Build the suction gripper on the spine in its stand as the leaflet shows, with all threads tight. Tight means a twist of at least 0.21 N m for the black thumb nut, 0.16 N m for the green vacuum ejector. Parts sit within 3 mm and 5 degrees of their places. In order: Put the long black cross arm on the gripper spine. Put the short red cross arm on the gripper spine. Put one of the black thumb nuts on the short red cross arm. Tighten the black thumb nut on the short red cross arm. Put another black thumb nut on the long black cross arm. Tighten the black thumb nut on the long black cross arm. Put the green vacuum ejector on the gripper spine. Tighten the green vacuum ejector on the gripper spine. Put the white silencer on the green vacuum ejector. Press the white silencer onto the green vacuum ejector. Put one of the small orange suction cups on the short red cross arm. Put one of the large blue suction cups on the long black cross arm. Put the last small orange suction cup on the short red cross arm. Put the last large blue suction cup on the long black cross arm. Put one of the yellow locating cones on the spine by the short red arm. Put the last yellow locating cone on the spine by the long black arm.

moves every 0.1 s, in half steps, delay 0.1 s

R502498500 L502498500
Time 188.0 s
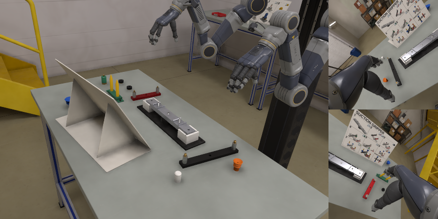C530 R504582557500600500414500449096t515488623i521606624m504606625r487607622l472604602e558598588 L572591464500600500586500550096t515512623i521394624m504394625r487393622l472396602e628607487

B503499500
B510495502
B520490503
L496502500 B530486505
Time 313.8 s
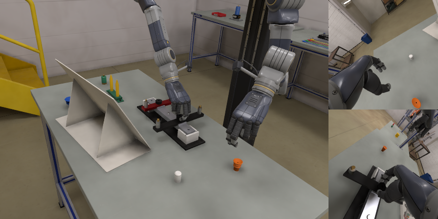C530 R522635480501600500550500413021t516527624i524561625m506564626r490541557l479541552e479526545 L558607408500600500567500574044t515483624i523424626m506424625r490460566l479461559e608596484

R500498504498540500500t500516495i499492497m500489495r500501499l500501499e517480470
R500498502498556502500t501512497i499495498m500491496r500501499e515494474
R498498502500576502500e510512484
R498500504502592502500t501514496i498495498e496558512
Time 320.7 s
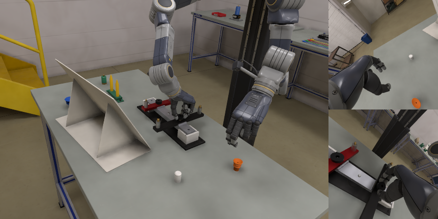C530 R522636481499600500591500541021t514528624i524563625m506564625r490540561l479540555e492544533 L558607408500600500567500574044t515483624i523424626m506424625r490460566l479461559e608596484

R500500502498614500500
R500500502500612500500m500490496r500501497l500500498
R500500502500608498500
R500500502498602500500
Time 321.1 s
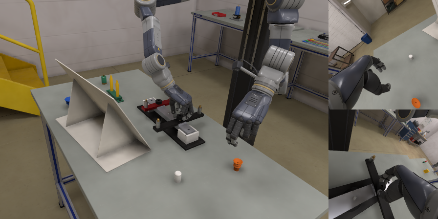C530 R522636481500600501591501459021t514527624i524563625m506564625r491540558l479540552e478539550 L558607408500600500567500574044t515483624i523424626m506424625r490460566l479461559e608596484

R500498504498576500500r499501499l500501499
R500498504498546500500
R502500502500530500500
R502500502500524502500t503517495i499491497m500490496r500502499l500501499
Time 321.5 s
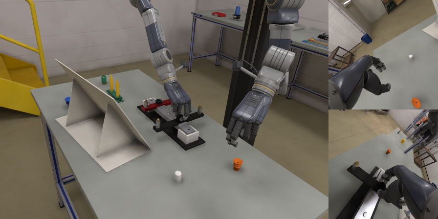C530 R522636481500600500562500421021t514528624i524563625m506564625r490541557l478541551e477531549 L558608408500600500567500574044t515483624i523424626m506424625r490460566l479461559e608596484

R502500504500522502500t503513497i499494498m500492497
R502500504500524500500
R502498502500524500500t503514496i498493498
R502498502500524500500t503516496i498492498m500491497e513482476
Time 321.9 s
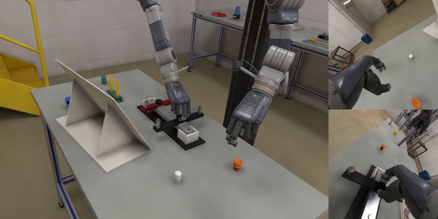C530 R522636481500600500544500410022t515527624i524563625m506564625r490543556l478542551e481522540 L558607408500600500567500574044t515483624i523424626m506424625r490460566l479461559e608596484

R502500504500524500500e506496490 Le500500500
R502498502500542500500t502515496i499493498m500492497e506500488
R502498502500566500500t502516496i499492498e508514488
R502500502500582502500t502519494i499491497m500490496e500540502
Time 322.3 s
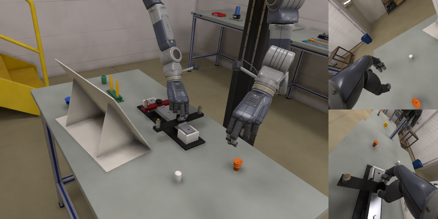C530 R522636480501600500517500402022t515527624i524563625m506564625r490543556l478542551e483522538 L558607408500600500567500574044t515483624i523424626m506424625r490460566l479461559e608596484

R502500500500594502500t503520494i498490497e491594530
R502500502500606500500i498491497e499628540
R500500504500612500500m499490496
R500500502500614500500e551594477
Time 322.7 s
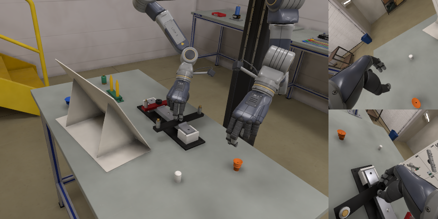C530 R521636480500600500456500410021t514527624i524563625m507564625r490543556l478542551e482539543 L558607408500600500567500574044t515483624i523424626m506424625r490460566l479461559e608596484

R500500502500614500500e563574462
R500500502500614500500
R500500502500614502500e571544456
R500500502500614502500e569526452
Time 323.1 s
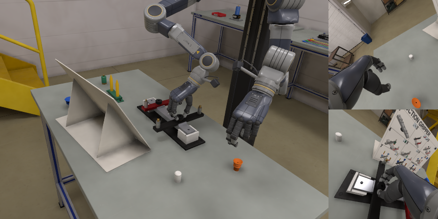C530 R521636481501600500401501484021t515528624i524564625m505563625r490543556l478542551e498558535 L558607408500600500567500574044t515483624i523424626m506424625r490460566l479461559e608596484

R500500502500614500500
R500500502500610500500e559518470
R500500504500592500500
R502500504500570500500
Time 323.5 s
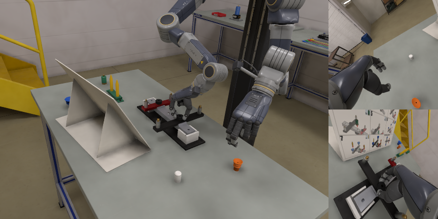C530 R521636481500600500417500555021t515528624i524564625m505563625r490543556l478542551e508561529 L558607408500600500567500574044t515483624i523424626m506424625r490460566l479461559e608596484

R502500504500540500500
hold
hold
R500500504498498500500t501515496i498492498m500493498
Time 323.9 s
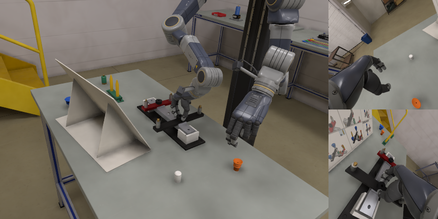C530 R521636481500600501440499580021t515528624i524564625m505563625r490543556l478542551e513562527 L558608408500600500567500574044t515483624i523424626m506424625r490460566l479461559e608595484

R500498504498496500500t500505499i499497499m500498499
R500498504500494500500t500499500i500501500m500501500
R502500502500488500500t500498500i500502500m500502500
R502500502500468500500t500497500i500503500m500503500
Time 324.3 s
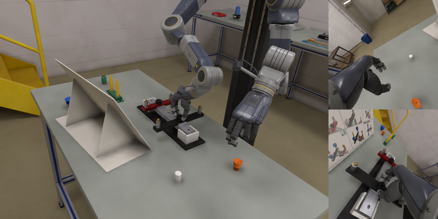C530 R521636481500600500437500578024t516526624i524565625m505564625r490543556l478542551e512562527 L558607408500600500567500574044t515483624i523424626m506424625r490460566l479461559e608596484

R500500502500442500500t500496500i500504500m500504500e476492511
R498500502498416500500t500496500i500507500m501508500r500498504l500498504
R498498502498396500500i500505500m501506500r500499504l500499503e445482527
R502500504500388500500r500498507l501498505
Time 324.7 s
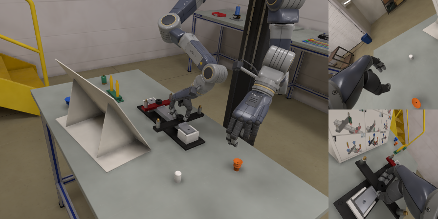C530 R521636481500600500407501537034t515522624i524571625m506571625r490542558l478541553e504560532 L558607408500600500567500574044t515483624i523424626m506424625r490460566l479461559e608595484

R500498502500388502500r500499504l500499502e435462532
R502498502500388500500r500500503l500500502e433450534
R502498502500388500500r500500502l500500502e433442538
R502498504500388500500r500500502e437434540
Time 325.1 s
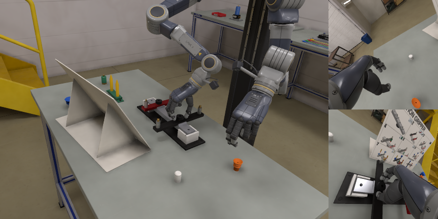C530 R521636481500600500407500464037t515521624i524573625m506573625r490541563l478540556e493553537 L558607408500600500567500574044t515483624i523424626m506424625r490460566l479461559e608595484

R500498504500388500500r500500502e443428540
R498498504500388498500r500500502l500500502e449444555
R500498502500390498500e457452555
R500496500498392498500l501500501e478434515
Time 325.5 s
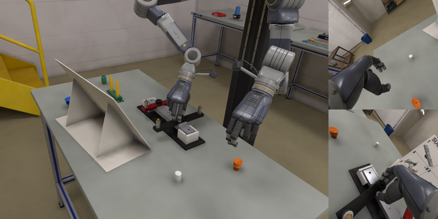C530 R522636481499600501476501403037t515521624i524573625m506573625r490541566l478540559e479537549 L558607408500600500567500574044t515483624i523424626m506424625r490460566l479461559e608595484

R498496498498396498500
R498496496498396498500l501499501
R500496494498392498500e529454445 Le502500498
R500494494498388498500e527494457 Le504500498
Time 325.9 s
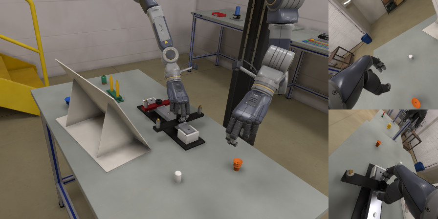C530 R522636482499600500544501410037t515521624i524573625m506573625r490541566l479539559e480525543 L558607408500600500567500574044t515483624i523424626m506424625r490460566l479461559e608596484

R500496496500386498500e521536473
R500498498500388500500e518568484
R498500500500388502500e531586477
R498500500500388502500e553574455
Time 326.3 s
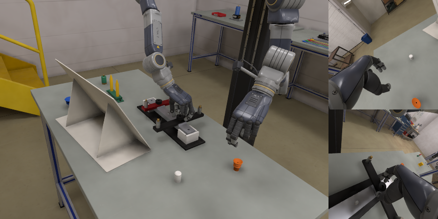C530 R522636481500600499599500485037t515521624i524573625m506573625r490541566l479539560e486534536 L558607408500600500567500574044t515483624i523424626m506424625r490460566l479461559e609595484

R498500500502390500500
R504498498502390500500
R506496496500388500500e600530429
R506498498500388500500
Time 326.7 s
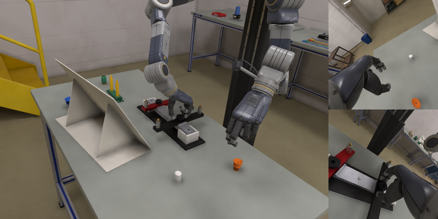C530 R521636482500600500577500564037t515521624i524573625m506573625r490541566l479539560e504542522 L558607408500600500567500574044t515483624i523424626m506424625r490460566l479461559e609595484

R506498500500388500500
R506498500500402500500e557502474
R504498498500422500500
R504500500500454500500
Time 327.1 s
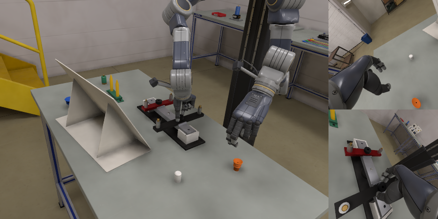C530 R521636482501600501510499599037t515521624i524573625m506573625r490541566l479539560e516543516 L558607408500600500567500574044t515483624i523424626m506424625r490460566l479461559e609596484

hold
R502498502498498502500
hold
R502500502500500500500
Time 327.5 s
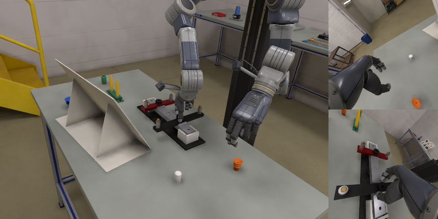C530 R521636481500600500496500600037t515521624i524573625m506573625r490541566l479539560e516542515 L558607408500600500567500574044t515483624i523424626m506424625r490460566l479461559e609596484

hold
R502498504
hold
hold
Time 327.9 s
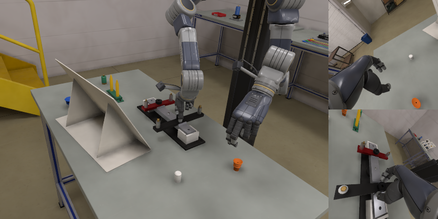C530 R521636481500600500496500600037t515521624i524573625m506573625r490541566l479539560e517542515 L558607408500600500567500574044t515483624i523424626m506424625r490460566l479461559e609595484

R502500502500502500500t500502500i500498500m500497500
R502500502500504500500t500505500i500495500m500495500
R502498502498506500500m500495500
R502498504498506500500t500504500i500495500m500495500
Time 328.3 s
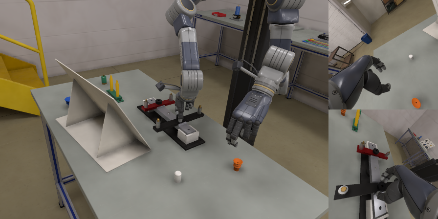C530 R521636481500600501498499600030t515524624i524569625m506569625r490541566l479539560e517543515 L558607408500600500567500574044t515483624i523424626m506424625r490460566l479461559e609596484

R502498504500506500500t500503500i500495500m500495500
R502500504500510500500t499503500i500495500m500495500
R500500504500532500500t499499500i500495500m500499500
R500500504500558500500t500505499i499498499m500497499r500500499l500500499
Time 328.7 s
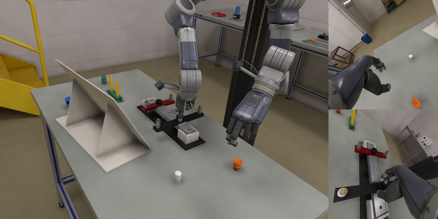C530 R522636481500600500506500600024t515526624i524564626m506565626r490541566l479539560e516543516 L558607408500600500567500574044t515483624i523424626m506424625r490460566l479461559e609595484

R502500502500584500500t502513497i499496498m500493497r500500497l500500498
R502500502498602500500t503521493i498493497m499490495l501500497
R502498502498612500500t503521493i498491497m499489495r500500497
R502498502498612500500r500500497l501500497
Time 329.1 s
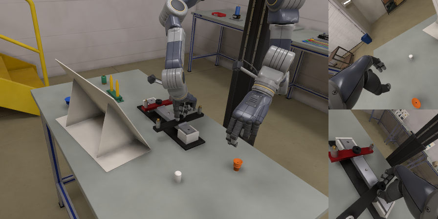C530 R522636481499600500567500575021t516528624i524564625m506565625r490540564l479539557e502545524 L558608408500600500567500574044t515483624i523424626m506424625r490460566l479461559e609596484

R502498502500612498500i498490497m500489496r500500497e410490584
R502498502500614498500t501520494r500500497l500500498
R502498502500614500500r500500497l500500498
R502498502498612500500
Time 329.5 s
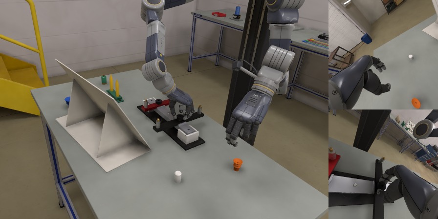C530 R522636481500600501600500499021t516528624i523564625m506564625r490540560l479539555e484542542 L558607408500600500567500574044t515483624i523424626m506424625r490460566l479461559e609595484

R502498500498608500500r500501497l500501498
R500498500498602500500
R500498500498578500500
R502498500500550500500r499501499l500501499
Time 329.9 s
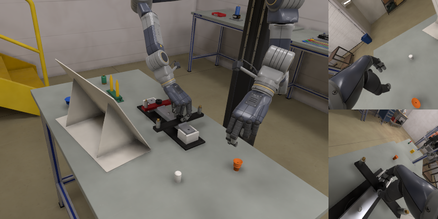C530 R522636481500600500575500434021t515528624i523563625m506564625r491541557l479540552e477536551 L558607408500600500567500574044t515483624i523424626m506424625r490460566l479461559e609595484

R502500500500536500500
R502500500498532500500
R502498502500530500500r500502499l500501499
R502498500500530500500e521468461
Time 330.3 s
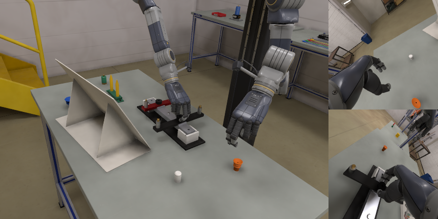C530 R522636481500600500548500412021t515528624i523563625m506564625r490542556l478541551e480524542 L558607408500600500567500574044t515483624i523424626m506424625r490460566l479461559e609595484

R502498500500530500500e515482474
R502498500498544500500e513494480
R502498500498566502500e510508484
R502498500500580502500e502538500
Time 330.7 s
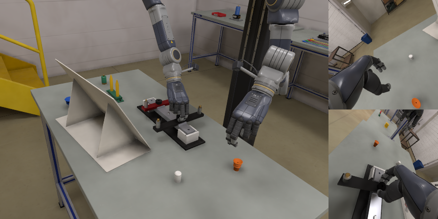C530 R522636480501600499519499402021t515527624i523563625m506564625r490543556l478542551e483523538 L558607408500600500567500574044t515483624i523424626m506424625r490460566l479461559e609596484

R502500500500594500500e491584526
R500498500500606500500e497632546
R500498502502612500500
R500498504502614500500
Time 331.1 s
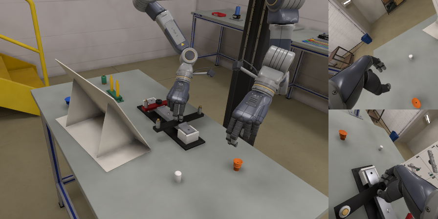C530 R521636480500600500448500414021t515528624i523563625m506564625r490543556l478542551e484545543 L558607408500600500567500574044t515483624i523424626m506424625r490460566l479461559e609595484

R500498502500614500500e563580468
R500500502500612500500
R500500504500612502500e569542454
R500500504500614502500e569526450
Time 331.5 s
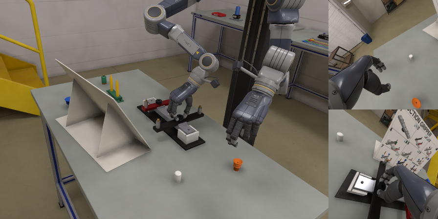C530 R521636481501600500402501482021t515528624i524563625m506564625r490543556l478542551e498559535 L558607408500600500567500574044t515483624i523424626m506424625r490460566l479461559e609596484

R500500502500614500500
R500498504500610500500e561516468
R502500506500594500500
R502500504500574500500
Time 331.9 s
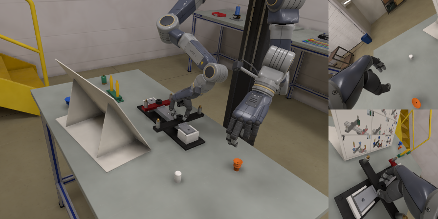C530 R521636481500600500416500554021t515528624i524563625m506564625r490543556l478542551e509562530 L558607408500600500567500574044t515483624i523424626m506424625r490460566l479461559e609595484

R502498504500542500500
R500498504500514500500
hold
hold
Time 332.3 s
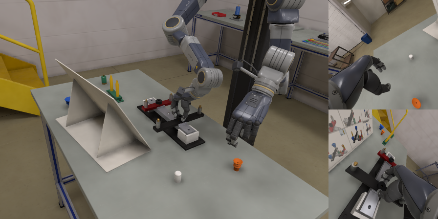C530 R521636481500600501440499580021t515528624i524563625m506564625r490543556l478542551e514563527 L558608408500600500567500574044t515483624i523424626m506424625r490460566l479461559e609595484

R500500504498496500500t501512497i499495499m500495498
R500500504498494500500t500501500i500499500m500499500
R500498504500492500500t500499500i500501500m500501500
R500500502500488500500t500498500i500502500m500503500
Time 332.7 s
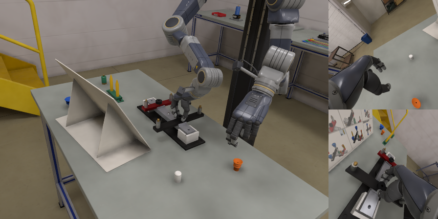C530 R521636481500600500439500579023t516526624i524564625m505564625r490543556l478542551e513563527 L558607408500600500567500574044t515483624i523424626m506424625r490460566l479461559e609595484

R500500502498466500500t499497500i500504500m500504500
R500500502498440500500t499495500i500506500m500507500r500499502l500499501e470496513
R500498502500414500500i500506500r500498504l500499503
R498498502500396500500t500498500m501504500r500496505l501498506e445484529
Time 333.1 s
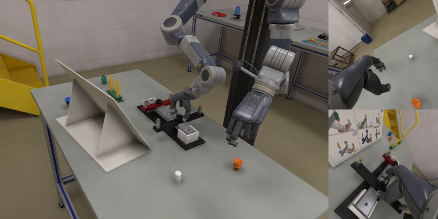C530 R521637481500600500421500562031t515523624i524569625m506569625r490543556l478541551e510563529 L558608408500600500567500574044t515483624i523424626m506424625r490460566l479461559e609596484

R500498502500390500500r500498506
R502498504500388500500r500500504l500500502e433464536
R502498504498388500500r500501503l500500502e429450536
R500498502500388500500r500500502l501499502
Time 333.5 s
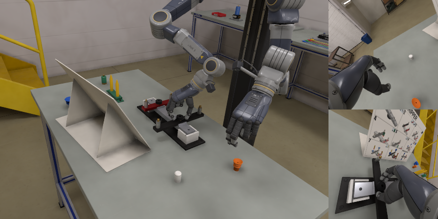C530 R521636481500600500401500485037t515521624i524572625m506573625r490540563l478540556e497558536 L558607408500600500567500574044t515483624i523424626m506424625r490460566l479461559e609595484

R500500502500388500500r500500502l501499503e435434542
R500498504500388500500e441420538
R500498504500388498500r500500501e449432547
R502498502500388498500
